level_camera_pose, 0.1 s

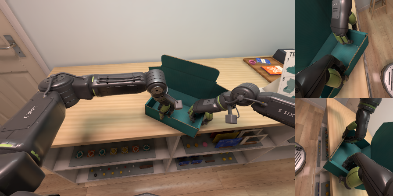R 229 494 330, 7 100 -4, -86 8 51, 22, tips 16 30 123, 20 66 125, 4 67 124, -13 70 121, -28 67 109. L 74 485 351, -22 96 -16, -78 -27 -57, 0, tips 15 -37 124, 23 -55 125, 4 -48 122, -12 -46 120, -28 -51 109. Base. Head 12 46. Camera 1384, 0 72 70, 100 0 0
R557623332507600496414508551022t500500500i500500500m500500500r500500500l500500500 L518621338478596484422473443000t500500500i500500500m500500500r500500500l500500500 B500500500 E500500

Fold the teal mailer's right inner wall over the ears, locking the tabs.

R557624332507600496414508551006t502514496i500492498m500496499r500499500l500498500 L519622337477596484422472444000t498472487i498514494m501502499r500500499
